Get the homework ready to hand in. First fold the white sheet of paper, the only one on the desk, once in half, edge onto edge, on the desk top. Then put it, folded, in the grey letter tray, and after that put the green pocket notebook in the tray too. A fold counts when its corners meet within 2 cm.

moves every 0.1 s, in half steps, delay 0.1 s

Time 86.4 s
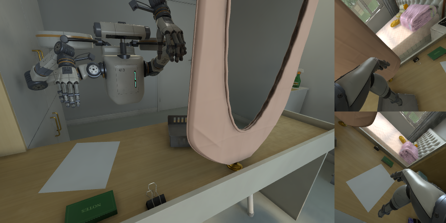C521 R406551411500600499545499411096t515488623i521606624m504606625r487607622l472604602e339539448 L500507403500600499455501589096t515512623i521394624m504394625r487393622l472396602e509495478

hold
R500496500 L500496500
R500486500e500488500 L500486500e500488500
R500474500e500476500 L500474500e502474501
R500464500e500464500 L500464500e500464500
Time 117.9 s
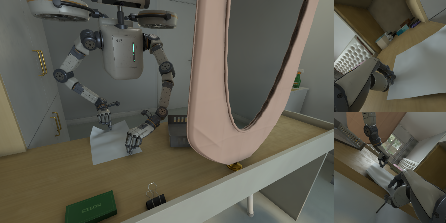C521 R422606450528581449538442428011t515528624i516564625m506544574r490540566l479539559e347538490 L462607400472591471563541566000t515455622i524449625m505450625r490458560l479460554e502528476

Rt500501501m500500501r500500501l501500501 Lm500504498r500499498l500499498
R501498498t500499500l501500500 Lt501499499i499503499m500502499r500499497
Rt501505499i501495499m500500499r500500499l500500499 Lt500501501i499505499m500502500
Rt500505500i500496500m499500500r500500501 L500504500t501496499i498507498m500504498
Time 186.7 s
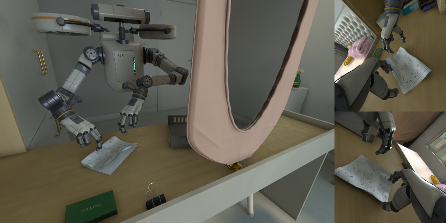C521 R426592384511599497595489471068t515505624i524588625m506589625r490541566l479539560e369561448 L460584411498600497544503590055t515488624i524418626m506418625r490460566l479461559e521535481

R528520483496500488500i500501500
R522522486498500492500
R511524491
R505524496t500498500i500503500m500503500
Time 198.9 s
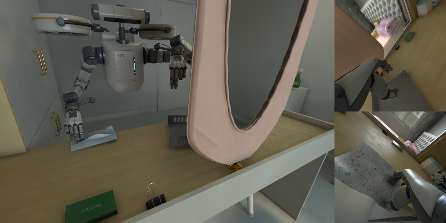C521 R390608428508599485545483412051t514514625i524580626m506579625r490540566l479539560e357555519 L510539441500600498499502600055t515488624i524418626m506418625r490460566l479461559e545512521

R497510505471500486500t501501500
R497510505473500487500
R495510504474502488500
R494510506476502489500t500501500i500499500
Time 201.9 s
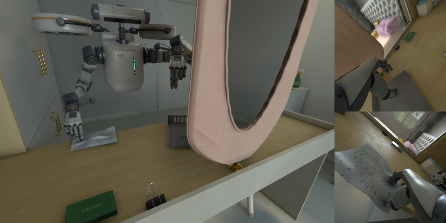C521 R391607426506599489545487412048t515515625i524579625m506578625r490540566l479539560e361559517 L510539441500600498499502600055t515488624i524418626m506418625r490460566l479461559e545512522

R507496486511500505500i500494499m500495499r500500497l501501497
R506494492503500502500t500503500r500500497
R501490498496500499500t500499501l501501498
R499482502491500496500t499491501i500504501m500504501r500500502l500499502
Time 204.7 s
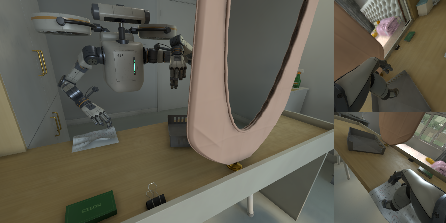C521 R422595440530594514579484441054t515513624i523581625m506582625r490540566l478539559e344553497 L510539441500600498499502600055t515488624i524418626m506418625r490460566l479461559e545512522

R505530503507496504500
R501532503505500503500
R502532501502500504500
R500528500
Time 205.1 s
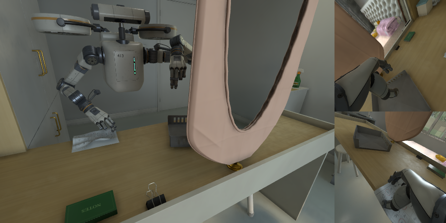C521 R424602442526594522582490444054t515512625i523581625m506582625r490540566l478539559e346556492 L510539441500600498499502600055t515488624i524418626m506418625r490460566l479461559e545512522

R500522500501500503500
R500512500
R500504500
hold
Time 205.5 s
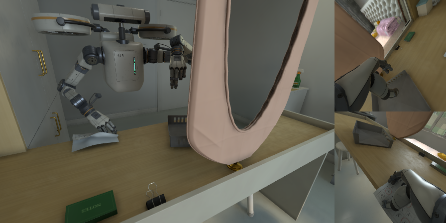C521 R424607442524594523583493444054t515512625i523581625m506582625r490540566l478539559e347557492 L510539441500600498499502600055t515488624i524418626m506418625r490460566l479461559e545512522

hold
hold
hold
hold
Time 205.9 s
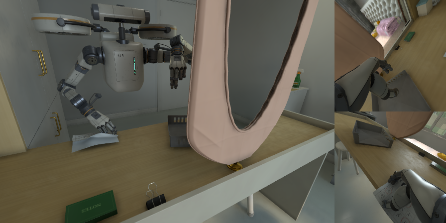C521 R424607442524594523582493444054t515512625i523581625m506582625r490540566l478539559e347557492 L510539441500600498499502600055t515488624i524418626m506418625r490460566l479461559e545512522

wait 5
R499500502t500499500i500501500m500501500
R496502507497500493500
R493506510492500487500i500502500
R492508512489500483500t500499500
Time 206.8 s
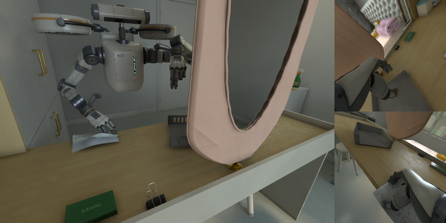C521 R424607443527594521582489444055t515512625i523582625m506583625r490540566l478539559e346557493 L510539441500600498499502600055t515488624i524418626m506418625r490460566l479461559e545512522

R492510512486500481500
R493510510486502478500
R492512509484502477500i500499500
R493514507482500476500
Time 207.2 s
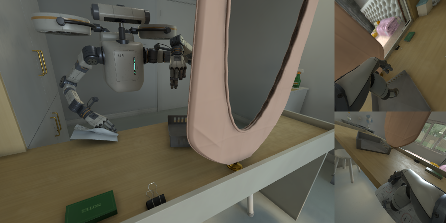C521 R423608445541590512579471446056t515511624i523583625m506583625r490540566l478539559e345553500 L510539441500600498499502600055t515488624i524418626m506418625r490460566l479461559e545512522

R493512507482500476500m500500501
R496510507486500481500t500499500
R497510508492500487500l501500501
R497510508493498488500m500499500
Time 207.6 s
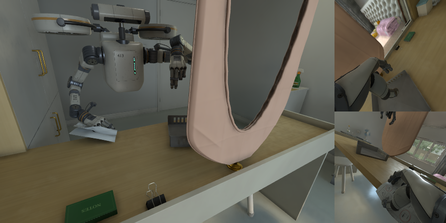C521 R422610446555583501572453450054t516513624i523582625m506583626r490540566l478539559e351555509 L510539441500600498499502600055t515488624i524418626m506418625r490460566l479461559e545512522

R497508508494498491500t499497500
R500504500502498501500t499496500
R503500495509498511500t499495500i500501500
R508494491514498522500t499495500
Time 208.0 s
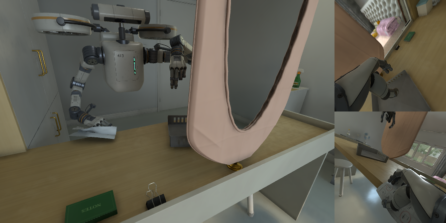C521 R421611446558581499571449451054t516513624i523582625m506583626r490540566l479539560e353556511 L510539441500600498499502600055t515488624i524418626m506418625r490460566l479461559e545512522

R508490491520498528500t498496500
R509488489520498528500
R511488488518500527500m500501500
R512488486517500525500t500501500
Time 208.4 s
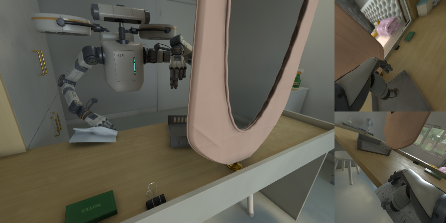C521 R422609445540591512579472446059t514508624i523583625m507582625r490540566l479539560e343551500 L510539441500600498499502600055t515488624i524418626m506418625r490460566l479461559e545512522

R512490486516500523500t501501500m499500500
R510492485514500519500t501505500i500498500m500497500r500500499l500500499
R508492484512500515500t501510500i500496500m500495499r500500497l500500497
R505490489506502509500t501513499i500494500m500493499
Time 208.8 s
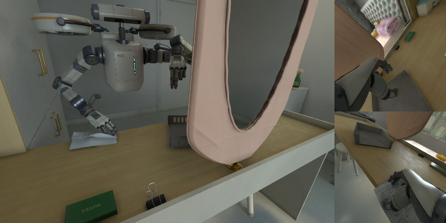C521 R424607442525594523582491444055t515511624i523582625m506581625r490540566l479539559e343553489 L510539441500600498499502600055t515488624i524418626m506418625r490460566l479461559e545512522

R501486496501502503500t500511499i500493499m500493499r500500497l501500497
R492476497495504497500t500509498i500493499m500493499r500500497l501501498
R484468494490506493500t499495501i500501500m500503501r500500502l500500502
R476462489483512489500r500500502l500499504
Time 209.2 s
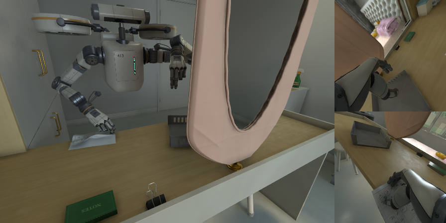C521 R424604441524594522581493442035t516523623i523574625m506573624r490540562l479540556e343553487 L510539441500600498500502600055t515488624i524418626m506418625r490460566l479461559e545512522

R470458487481516485500l500499503
R473466490483514489500t500497500r500500502
R487482494
R497496498497502498500
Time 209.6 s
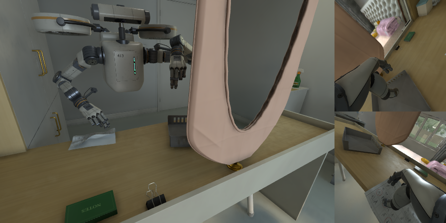C521 R419595438534594508574478437046t515516625i523578625m506578625r490540565l479539559e339546497 L510539441500600498499502600055t515488624i524418626m506418625r490460566l479461559e545512522

hold
hold
R489488495493506496500
R479476491487510494500
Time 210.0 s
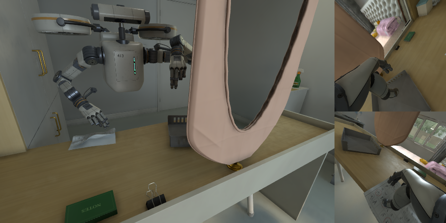C521 R418595437535594506574477436047t515516624i523578625m506578625r490540566l479539559e339546498 L510539441500600498499502600055t515488624i524418626m506418625r490460566l479461559e545512522

R486482496491506496500
hold
hold
hold
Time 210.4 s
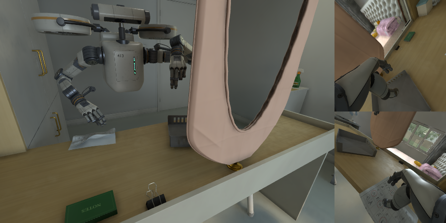C521 R416591436538593498570470435047t515516624i523578625m506578625r490540566l479539559e339543503 L510539441500600498499502600055t515488624i524418626m506418625r490460566l479461559e545512522

R509508497503506502500t500494500i500506500m500506500
R521516490507516507500
R532522485509522511500t500492500i500507500m500508500
R535526483510526514500
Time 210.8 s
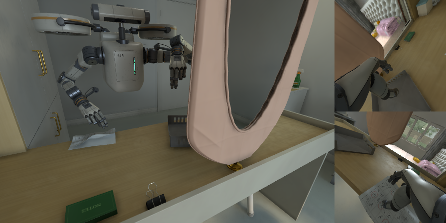C521 R418594435534594499565475429057t515511624i523583625m506583625r490540566l479539559e342548503 L510539441500600498499502600055t515488624i524418626m506418625r490460566l479461559e545512522

R529528485506522521500i500503500
R518530491502516526500
R509528494501512524500
R508526496502508523500
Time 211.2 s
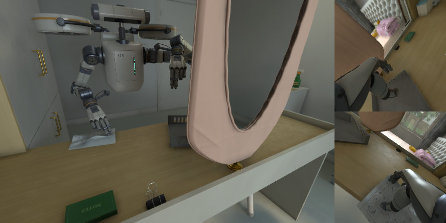C521 R423600432519598499556488418065t515507624i523586625m506587625r490540566l479539559e357563504 L510539441500600498499502600055t515488624i524418626m506418625r490460566l479461559e545512522

R505524496501504520500
R505520496501502517500
R504516498500502514500
R503514499499500512500
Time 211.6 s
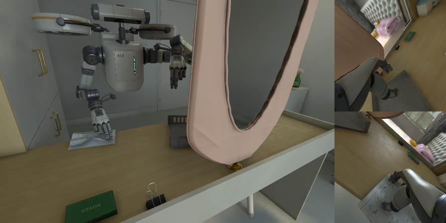C521 R424605431505600499555497416065t515507624i523587625m506587625r490540566l479539559e365568503 L510539441500600498499502600055t515488624i524418626m506418625r490460566l479461559e545512522

R501510498500500507500
R500504500501500503500
hold
R500500500
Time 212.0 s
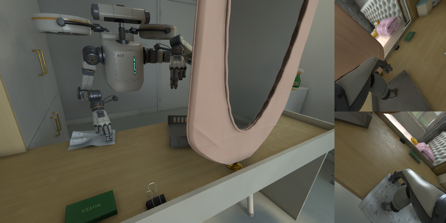C521 R424607431500600499554499416065t515507624i523587625m506587625r490540566l479539559e367569502 L510539441500600498499502600055t515488624i524418626m506418625r490460566l479461559e545512522

hold
hold
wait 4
R500502500
R498504499
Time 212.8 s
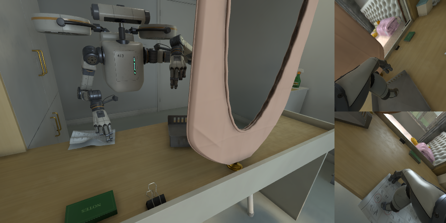C521 R424607431500600499555499416065t515507624i523587625m506587625r490540566l479539559e367569502 L510539441500600498499502600055t515488624i524418626m506418625r490460566l479461559e545512522

R491504496500496500500
R480504494500492500500
R471504490502488501500
R463504487502486501500
